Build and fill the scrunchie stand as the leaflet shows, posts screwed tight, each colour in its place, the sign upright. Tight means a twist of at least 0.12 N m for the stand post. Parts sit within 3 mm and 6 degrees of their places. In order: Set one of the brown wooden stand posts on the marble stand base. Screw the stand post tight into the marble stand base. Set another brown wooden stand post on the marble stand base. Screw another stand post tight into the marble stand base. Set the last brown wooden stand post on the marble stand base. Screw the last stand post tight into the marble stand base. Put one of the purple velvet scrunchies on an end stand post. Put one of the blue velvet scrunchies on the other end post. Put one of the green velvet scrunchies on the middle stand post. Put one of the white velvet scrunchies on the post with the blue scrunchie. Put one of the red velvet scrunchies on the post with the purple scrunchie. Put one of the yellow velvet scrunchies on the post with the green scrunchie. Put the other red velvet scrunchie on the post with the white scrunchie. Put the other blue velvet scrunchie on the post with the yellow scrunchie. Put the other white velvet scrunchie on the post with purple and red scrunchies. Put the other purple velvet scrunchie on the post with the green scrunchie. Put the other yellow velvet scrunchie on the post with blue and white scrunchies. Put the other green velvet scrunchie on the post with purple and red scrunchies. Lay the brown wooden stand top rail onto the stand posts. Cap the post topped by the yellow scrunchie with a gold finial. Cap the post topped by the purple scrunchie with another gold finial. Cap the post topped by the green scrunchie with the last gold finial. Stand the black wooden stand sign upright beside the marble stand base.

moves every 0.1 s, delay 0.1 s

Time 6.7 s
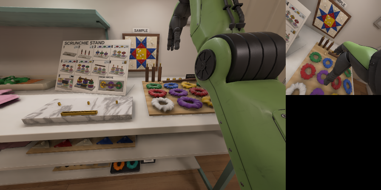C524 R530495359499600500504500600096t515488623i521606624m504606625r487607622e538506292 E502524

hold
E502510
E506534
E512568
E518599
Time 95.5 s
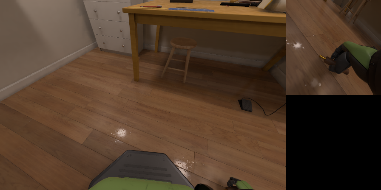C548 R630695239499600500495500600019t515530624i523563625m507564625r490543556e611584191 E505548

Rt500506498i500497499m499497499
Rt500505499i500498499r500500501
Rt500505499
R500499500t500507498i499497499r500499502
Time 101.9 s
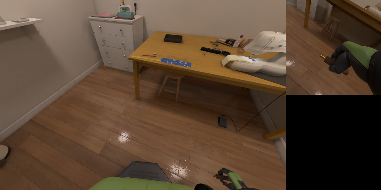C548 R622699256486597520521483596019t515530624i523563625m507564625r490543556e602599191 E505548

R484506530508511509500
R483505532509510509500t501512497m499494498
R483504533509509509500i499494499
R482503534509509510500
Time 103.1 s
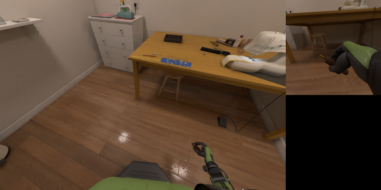C548 R598700302462568563566472570019t515529624i524563625m506564625r490543556e580626209 E505548

R477493537508505511500t501508498
R477491537508504511500t501507499i499497499
R477489536508504511500t500506499m500497499r500500501
R477487536508503511500
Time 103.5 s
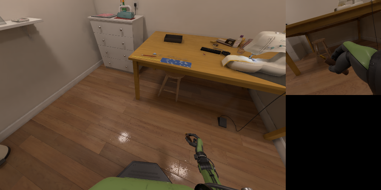C548 R588696318457553573575476562019t515529624i523563625m506564625r490543556e572632218 E505548

R477486536507503511500
R478484536507503511500t500505499i500498500m500498499r500499502
R478482535507502511500
R477482534507502510500r500499502
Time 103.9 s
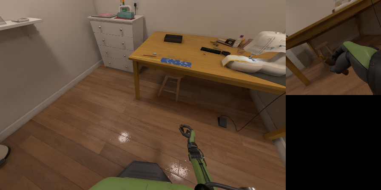C548 R578689333453538580581482556020t515529624i523563625m506564625r490542557e565635227 E505548

R477482534507502510500t501504499i500498499
R477481533507501511500i500499499m500498499r500500502
R477479532507501511500t501503499m500499499
R477477530507501510500t500504499m500498499r500500502
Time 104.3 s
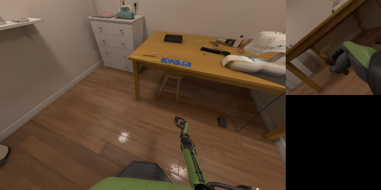C548 R569681348450521584584490553020t515528624i523563625m506564625r490542559e558636237 E505548

R476476529507500510500t500508498i500496499m500496499r500499500
R475475530506500510500t501512497i499494498m500494498r500500498
R477476529506500509500t501514496i499493498
R484482521505500507500t501513497r500501497
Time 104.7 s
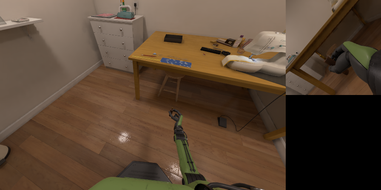C548 R558670361448506585585498552019t515529624i523563625m507564625r490541559e551636246 E505548

R490490512503500504500t501512497i499495499
R496496505501500502500r500501498
Rt501511497
Rt501510498r500501499
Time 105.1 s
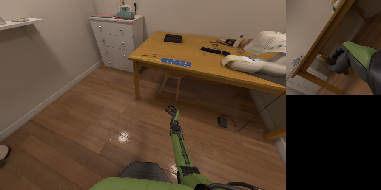C548 R555666366448499585585500552019t515530624i523563625m507564625r490542557e550636249 E505548

Rt501509498i500496499m499496499
Rt501508498
R500498499t501507498i500497499
R500494500t501506498m500497498r500500501e500494499
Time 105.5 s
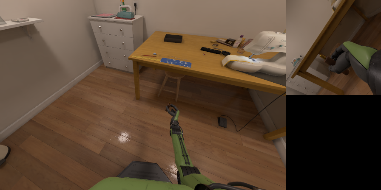C548 R555666366448499585585500552019t515529624i524563625m506564625r490543556e550636249 E505548

R500490500t501505499m500497499r500499501e500489501
R500487500r500499502e500485501
R500485500t501510498i499496499m500496499e500484500
R500481500t501512497m500495498r500501500e500481500
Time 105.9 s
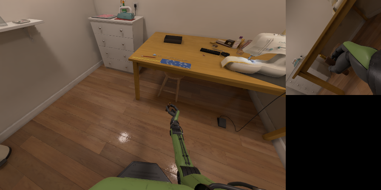C548 R555666365448499585585500552020t515528624i523563625m506563625r490542557e550635249 E505548

R500478500t501511497i499495499r500501499e500479499
R500475500t500509498i500495499r500501498e500479497
R500475500m500496499e500480497
R500476500t500508498i500496499e500480498
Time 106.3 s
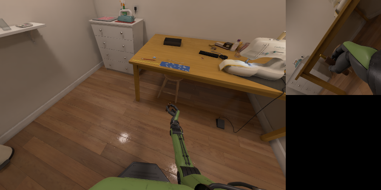C548 R555665366448499585585500552019t515529624i523563625m507563625r490543556e550635248 E505548

R499479499t501508498m500497499e500479499
R499480499t501507498i499497499r500499501e500478500
R500478500t501506499e500478500
R500477500t501505499i500498499m499497499r500499502e500479500
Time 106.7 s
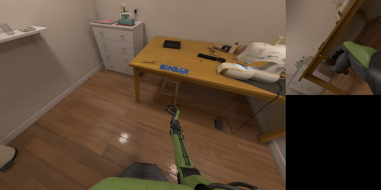C548 R555665365448500585585500552019t515529624i523563625m507564625r490543556e550635248 E505548

R500479500r500499502e500479500
R500480500e500479500
R500479500t500506499e500479500
R500480500t500507499i499497500e500479500
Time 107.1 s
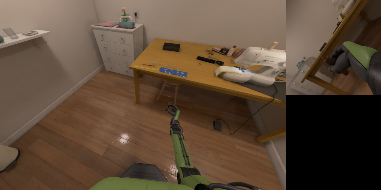C548 R555664365448499585585500552020t515529624i524563625m506564625r490542558e550635248 E505548

R500479500t500508498e500479500
R500479500e500479500
R500479500t501506498e500479500
R500480500t501505499i500497499e500479500
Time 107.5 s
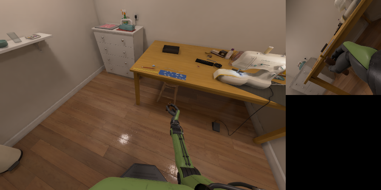C548 R555664365448499585585500552019t515529624i523564626m506564625r490542558e550635248 E505548

R500480500t501504499i500498499m500498499r500500501e500479500
R499478500t500504499e500479499
R499478500e500479499
R500479500t500505499r500500501e500479500
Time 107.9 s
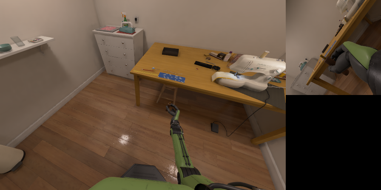C548 R555664365448499585585500552020t515529624i524563625m506564625r490542559e550635248 E505548

R500480500t500507498i500497499m500497499e500479501
R500479500t501508498i499496499m500496499r500500499e500479500
R500479500t501509498r500501498e500479500
R500479500t501510498i499495499m500495498r500501497e500479499
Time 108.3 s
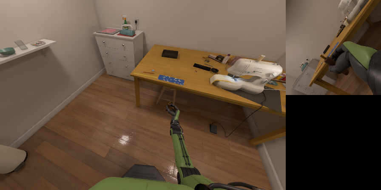C548 R555664365448499585585500552019t515529624i523563625m506564625r490542559e550635248 E505548

R500480500e500479500
R500479500t501509498r500501498e500479500
R500479500e500479500
R500479500t501508498i500496499m500496499e500479500
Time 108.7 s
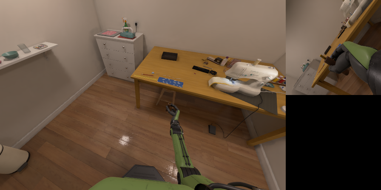C548 R555664366448499585585500552019t515529624i523563625m506563625r490543556e550635248 E505548

R499479500t501507498i500497499m500497499e500479499
R499479500t500506498r500499501e500479500
R500479500t500506499m500497499e500479500
R500480500t500505499r500499502e500479500
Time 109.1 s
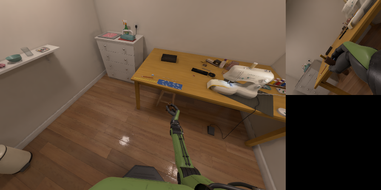C548 R555665365448500585585500552019t515529624i524563625m506564625r490543556e550635248 E505548

R500480500t501507499e500479500
R500479500e500479499
R500479500e500479500
R500482500t501506499e500479501
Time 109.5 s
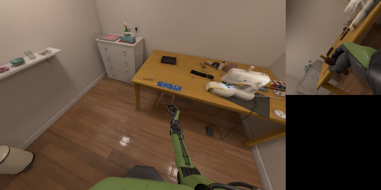C548 R555664366448499585585500552019t515529625i524563625m506564625r490542558e550635248 E505548

R500485500i500498500m500498499e500479503
R499489500t500505499r500499501e500484503
R499492500t500504499i500499500r500499502
R500496500t500503499m500498499r500499503
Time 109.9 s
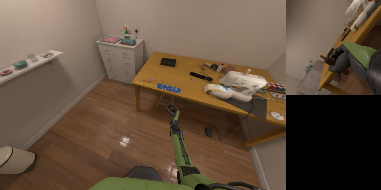C548 R555666365448500585585500552020t515529625i524563626m507564625r490542559e550635249 E505548

Rt500502499
Rm500499500r500500502
Rt501504499r500500502
Rt501507498i499497499m500497499r500500501
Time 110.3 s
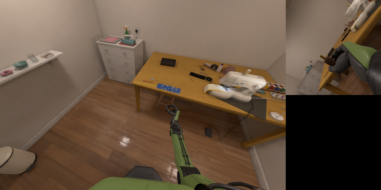C548 R555666365448499585585500552021t515528624i524563626m507564625r490541561e550636249 E505548

Rt501509498i499496499m500496498r500500498
Rm500495498 B500500499
Rt501510498i499495499r500500497 B500500495
Rr500501497 B500500489
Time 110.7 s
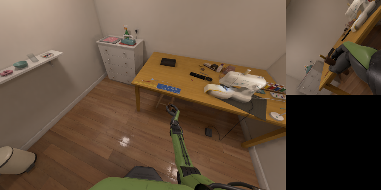C548 R555666365448499585585500552019t515529624i523563625m507564625r490541560e550636249 E505548

B500500484
Rt501508498i500496499m499496499r500501498 B500500479
Rt501506499i500497499m499497500 B500500475
Rt501505499 B500500470
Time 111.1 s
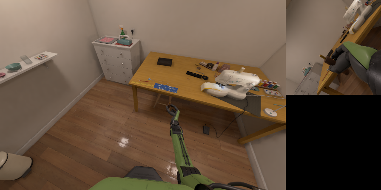C548 R555666365448499585585500552019t515530624i523563626m506564625r490542557e550636248 E505548

Rt501504499i500498499m500498499r500500501 B500500465
R501499500t500504499r500500502 B500500461
Rt500503499m500499499r500499503 B500500457
Rt500504499r500499503 B500500452
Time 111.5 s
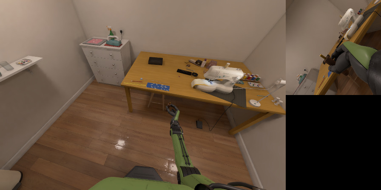C548 R555665365448499585585500552020t515529624i524563625m506564625r490542558e550636248 E505548

R500500499t501507498i500497499m500497499 B500500448
Rt501509498i499496499m500496499r500500499 B500500444
Rt501510498i499495499m500495499r500501497 B500500440
Rt501510498m500495498 B500500436
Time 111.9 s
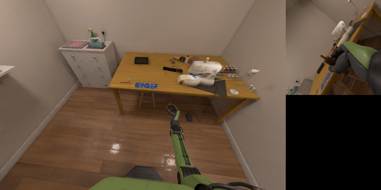C548 R555665365448499585585500552019t515529624i524563625m506564625r490541560e551636247 E505548

Rr500501497 B500500434
Rt501507498i500496499m500496498r500501498 B500500430
R501500500t501506499i500497499m500498499 B500500427
Rt500505499i500498499r500500501 B500500424
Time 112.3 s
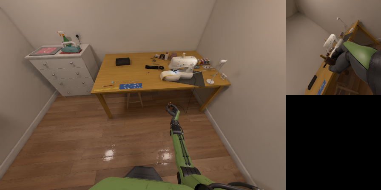C548 R555665365448499585585500552019t515529624i524563625m507563625r490543556e551636247 E505548

Rt500505499r500499502 B500500422
Rt500504499r500499503 B500500420
Rt501505499 B500500418
Rt501506498 B500500416
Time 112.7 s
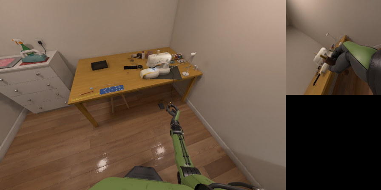C548 R555666365448499585585500552020t515529624i524563625m507564625r490542559e551636247 E505548

Rt501507498i499497499m499497499 B500500414
Rt501508498r500500499 B500500413
Rt501509498i499495499m499496499r500500498 B500500412
Rt501511497i499494499m500494498r500501498 B500500411
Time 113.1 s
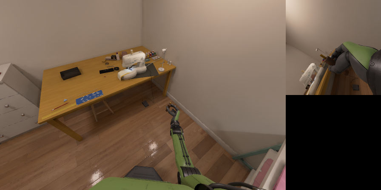C548 R555666365448499585585500552019t516530624i523563625m506564625r490542559e551636247 E505548

Rt501512497r500501498 B500500410
Rt501511497m500495498 B500500411
Rt500509498i500495499 B500500411
Rt500508498i500496499m500497499r500500499 B500500411
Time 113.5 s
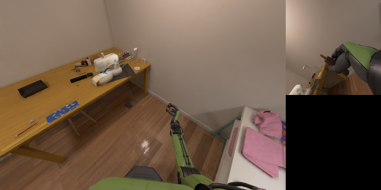C548 R555666365448499585585500552018t516530624i523563625m506563625r490543557e551636247 E505548

Rt500507499i500497499 B500500412
Rt500505499m500498499r500500501 B500500413
Rt501504499i500498499r500499502 B500500415
Rm500499499r500499503 B500500416
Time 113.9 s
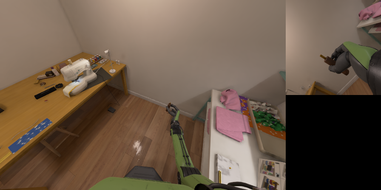C548 R555666365448499585585500552019t515529624i524563625m506564625r490543556e551636247 E505548

Rt501504499i500499500r500499503 B500500418
Rt500506499i499498500m500498500 B500500420
Rt501508498i499496499m500496499r500500501 B500500423
Rr500501498 B500500425
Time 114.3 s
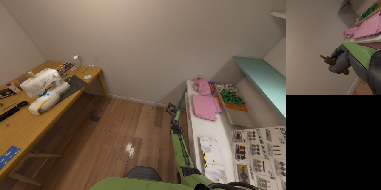C548 R555666365448499585585500552019t515530624i523564626m506564625r490542560e551636247 E505548

B500500428
Rt500506499 B500500431
B500500434
Ri500497499 B500500438
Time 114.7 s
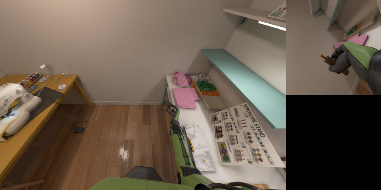C548 R555666365448499585585500552019t515529624i523563625m507564625r490543558e551636247 E505548

Rt501505499m500498500r500499501 B500500442
R499499500i500498500 B500500446
Rt501504499r500499502 B500500449
R499500500t501503499i500499500r500499502 B500500454
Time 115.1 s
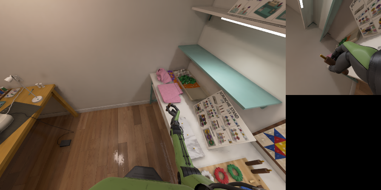C548 R555665365448499585585500552019t515529625i524563625m507564626r490542559e550636247 E505548

Rm500498499r500499503 B500500458
Rt500502499 B500500463
Rm500499499r500500502 B500500467
Rr500500502 B500500472
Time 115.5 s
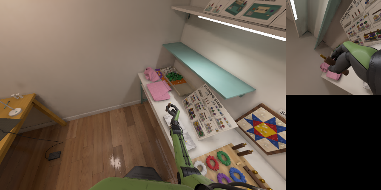C548 R555665365448499585585500552020t516528624i524563626m507563625r490541562e550636248 E505548

R499500501t500506499i500498499m499498499r500500501 B500500477
Rt501509499i499496499m499496499r500500499 B500500482
Rt501511498i499495499m499495499r500500497 B500500486
R499500500t501509498 B500500491
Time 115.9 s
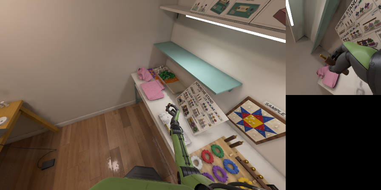C548 R555665365448499585585500552019t515530624i524563625m506563625r490541562e550636248 E505548

Rt501507498i500496499m500497499r500500497
Rt501505499i500497499r500501498
Rt500504499i500498499m500498499
Rt500503499r500500501
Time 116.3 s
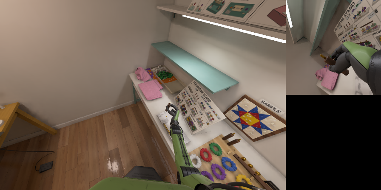C548 R555666365448499585585500552019t515529624i524563626m506563626r490541559e550636249 E505548

Rm500499499r500500502
Ri500499500r500499503
hold
Rt501506498i499497499m500497499
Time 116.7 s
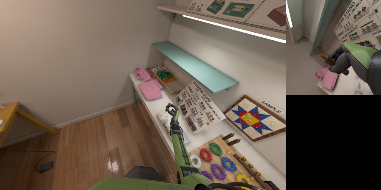C548 R555666365448499585585500552020t515529624i524563625m506564625r490541561e550636249 E505548

Rt501507499i499496499r500501499
Rm500496499r500501498
Rt501510498i499495499m500495499r500501497
R500501500t501509498m500496499
